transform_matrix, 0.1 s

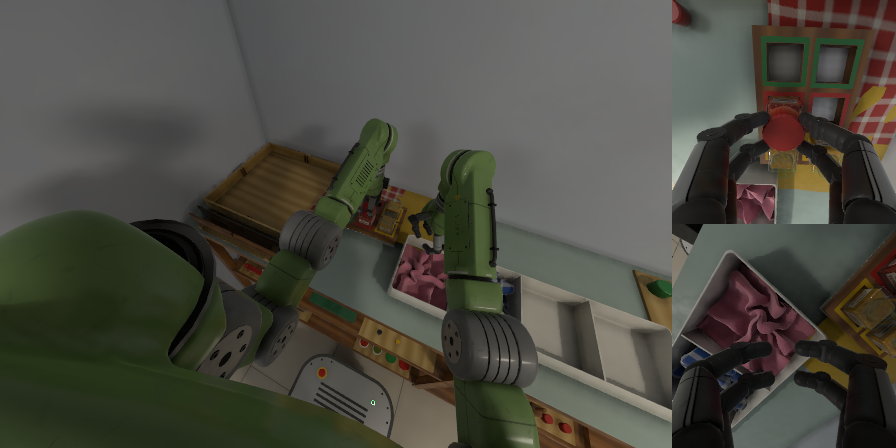R 526 -50 136, 0 0 -100, 74 67 -1, 21, tips 18 -19 130, 18 19 131, -18 18 130, -18 -18 131. L 600 151 112, 1 -2 -100, 100 1 1, 30, tips 18 23 146, 18 -23 146, -18 -23 146, -18 23 146. Base. Head 26 53. Camera 100 32 676, 55 26 -80, 43 -90 0
right matrix: -0.673 0.740 -0.004 0.526 0.740 0.673 -0.003 -0.050 0.000 -0.005 -1.000 0.136; gripper: 0.021; thumb: 0.018 -0.019 0.130; index: 0.018 0.019 0.131; middle: -0.018 0.018 0.130; ring: -0.018 -0.018 0.131
left matrix: -0.014 1.000 0.008 0.600 1.000 0.014 -0.020 0.151 -0.020 0.007 -1.000 0.112; gripper: 0.030; thumb: 0.018 0.023 0.146; index: 0.018 -0.023 0.146; middle: -0.018 -0.023 0.146; ring: -0.018 0.023 0.146
base: 0.000 0.000 0.000
head: 0.448 0.919

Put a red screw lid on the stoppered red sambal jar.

right matrix: -0.673 0.740 -0.005 0.527 0.740 0.673 -0.005 -0.049 0.000 -0.007 -1.000 0.136; index: 0.018 0.019 0.130; ring: -0.018 -0.018 0.130
left matrix: 0.478 0.878 -0.004 0.601 0.878 -0.478 -0.022 0.152 -0.021 0.007 -1.000 0.110; gripper: 0.016; thumb: 0.018 0.010 0.141; index: 0.019 -0.006 0.140; middle: -0.017 -0.006 0.140; ring: -0.017 0.007 0.141
